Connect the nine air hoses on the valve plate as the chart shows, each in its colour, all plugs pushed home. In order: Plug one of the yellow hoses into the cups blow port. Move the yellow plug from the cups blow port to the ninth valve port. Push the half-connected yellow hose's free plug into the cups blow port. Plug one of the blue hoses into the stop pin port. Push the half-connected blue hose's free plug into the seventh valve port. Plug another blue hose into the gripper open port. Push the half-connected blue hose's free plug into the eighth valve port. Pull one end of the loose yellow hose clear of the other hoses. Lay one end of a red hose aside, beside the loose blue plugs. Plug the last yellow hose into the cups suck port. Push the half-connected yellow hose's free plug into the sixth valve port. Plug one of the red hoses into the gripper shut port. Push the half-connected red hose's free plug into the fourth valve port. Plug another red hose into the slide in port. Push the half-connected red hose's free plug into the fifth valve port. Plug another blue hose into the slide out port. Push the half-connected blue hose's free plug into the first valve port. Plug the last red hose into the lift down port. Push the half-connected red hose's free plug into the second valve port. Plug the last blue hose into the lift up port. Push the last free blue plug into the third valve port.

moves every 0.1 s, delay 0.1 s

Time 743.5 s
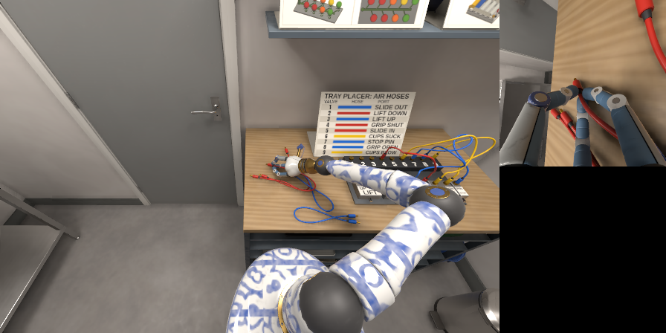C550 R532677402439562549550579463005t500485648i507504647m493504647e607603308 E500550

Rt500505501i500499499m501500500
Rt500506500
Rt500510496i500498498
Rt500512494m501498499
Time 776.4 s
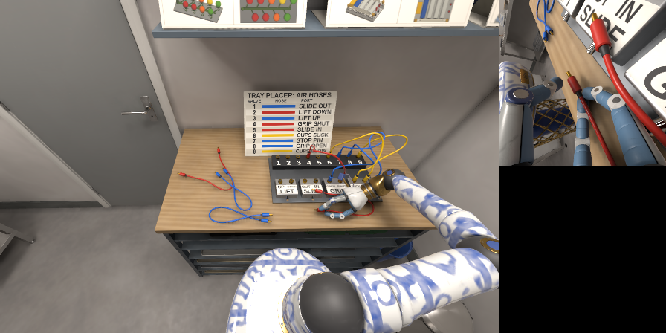C550 R576677346423562485560579514021t500462649i508504647m493504647e620607280 E500550

Rt500511499
Rt500511499
Rt500510498
hold
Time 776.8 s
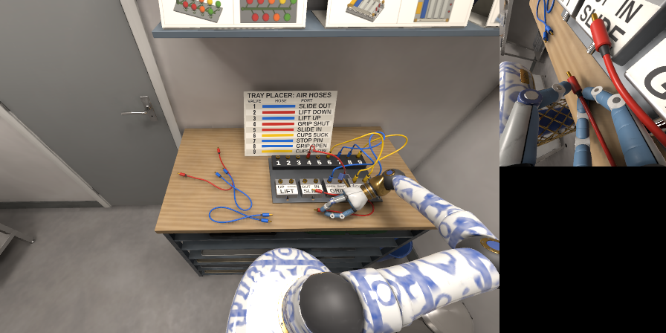C550 R576677346423562485560579514012t500475648i508504647m493504647e620607280 E500550

Rt500506498i498500499
Rt500507498
Rt500506501i497499498
Rm501499500
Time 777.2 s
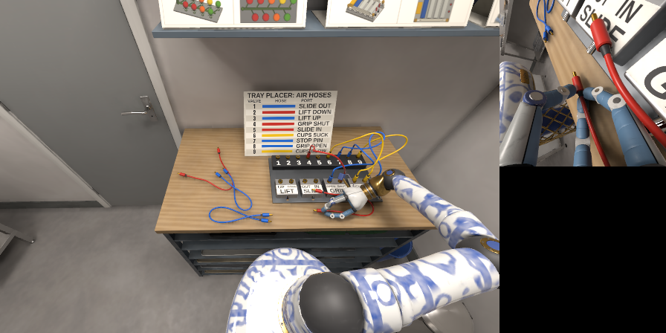C550 R576677346423562485560579514008t500482646i507505647m493505647e620607280 E500550

Ri497496497m501498499
Ri497494497m502497499
Ri497492496m503496498
Ri496491497
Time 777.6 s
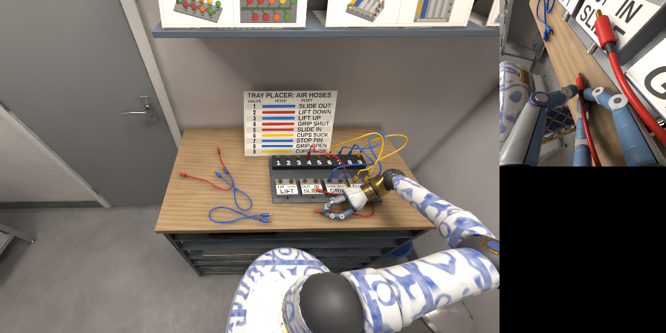C550 R576677346423562485560579514007t500483649i507505646m492504647e620607280 E500550

hold
hold
hold
hold
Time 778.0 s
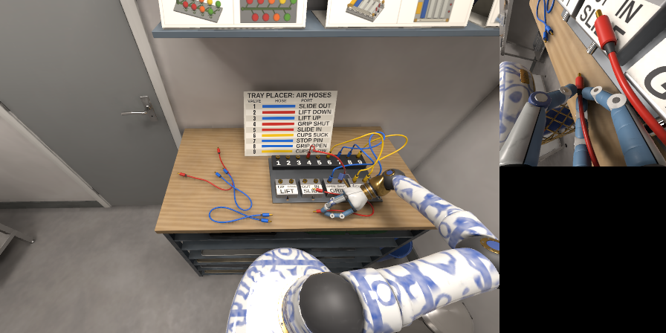C550 R576677346423562485560579514007t500481649i507503647m493502647e620607280 E500550

Rt500512496i499502500m501504500
Rt500513495i499503499m501505500
Rt500514494i499503499m501506500
Rt500514494i498499498
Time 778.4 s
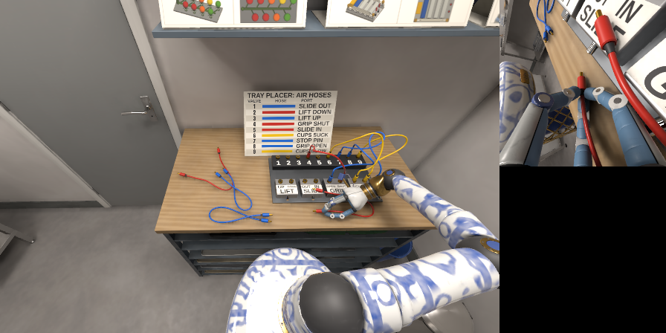C550 R576677346423562485560579514006t500490646i508508647m493508647e620607280 E500550

Rt500512494i496494497m501498499
Rt500510496i496489496m500495499
hold
hold
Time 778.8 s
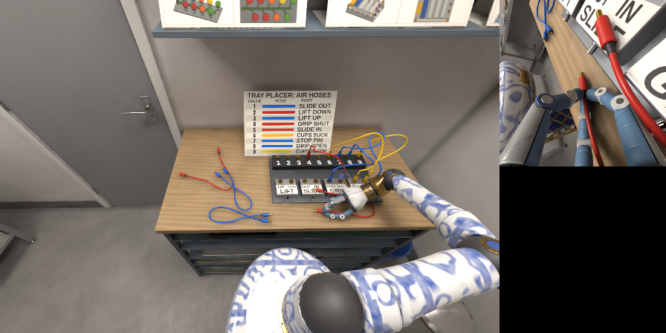C550 R576677346423562485560579514005t500493646i509509647m492508647e620607280 E500550

Rt500496501i497491498m502493499
Rt500493502i498490499m502495499
Rt500492501m502497499
Ri497489497
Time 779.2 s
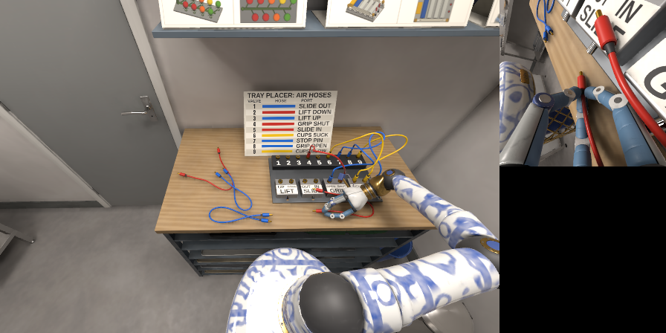C550 R576677346423562485560579514006t500486648i510504648m492503647e620607280 E500550

Rt500501499i494491495
Rt500507498i494495496
hold
R501497500500501500500
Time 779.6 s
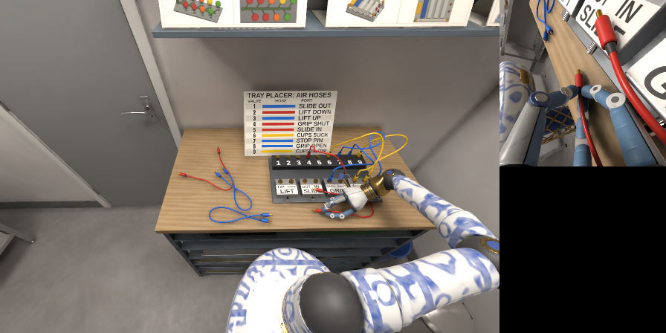C550 R576677346423562485560579514006t500485648i509502648m493504647e620607280 E500550

R502490500500506498500t500509498i496504498
R503482500501510495500t500510497i496506498m500499500e502482480
R503475500501512493500t500511497i496506498
R502472501501511492500t500512495i494502497
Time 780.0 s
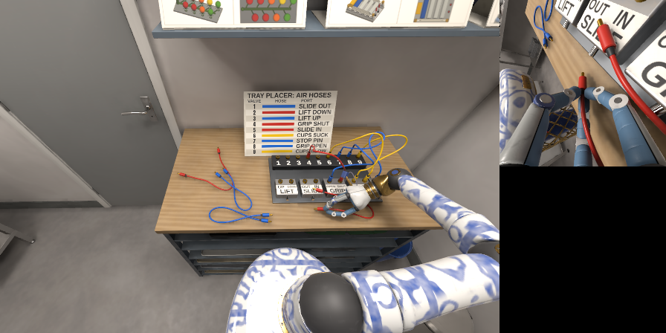C550 R577671347426567494566575507005t500490647i508509647m493506647e620600273 E500550

R501471502500508490500t500510495i494496497m500495499
R501471502500505490500t500507494i495491497m502493497e492466491
R500477502500504492500
R500483501500503494500
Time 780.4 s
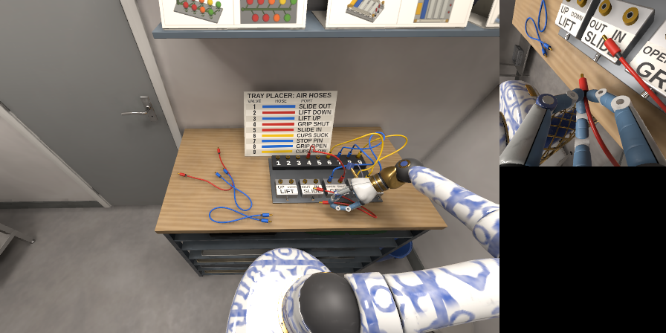C550 R578660347435576501576565501004t500492645i507510647m490502647e617586269 E500550

hold
R500497500t500497503i499491499m505504500
Rt500495503i498490498m506505499
Rt500495503i497490498m507505499
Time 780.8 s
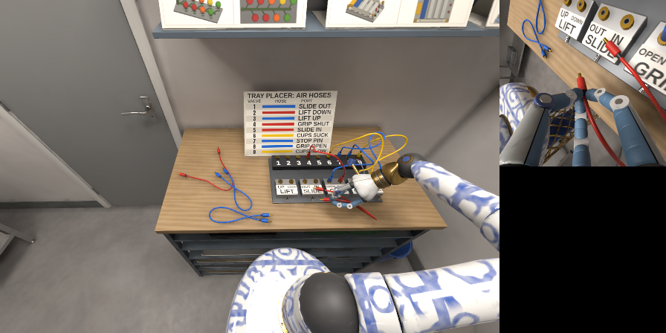C550 R578658348437578502578563499005t500489647i509508648m492503647e616583268 E500550

Rt500496502i495488495m508504498
Rt500499501i494489495m502500499
Rt500503499m499498500
hold
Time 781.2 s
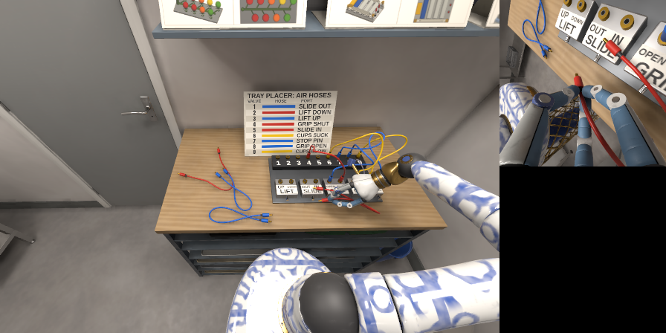C550 R578658348437578502578563500005t500485649i509501648m495506646e616583268 E500550

hold
hold
R500483501500503497500
R500466502500505494500e488472492
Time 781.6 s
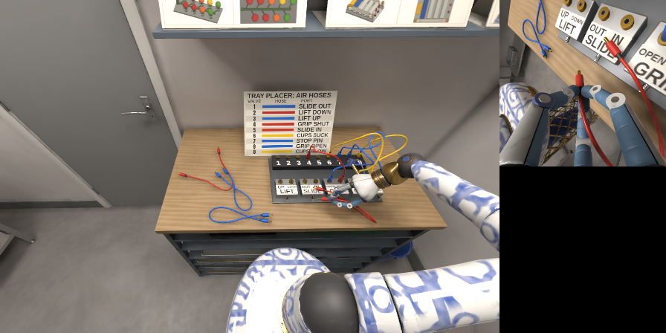C550 R578655348438579503579562498005t500485649i509501647m494506647e615581267 E500550

R500458503500506493500e485468491
R501458504499506494500e484469493
R501460506499506495500e483471496
R500461506499505495500e483475497
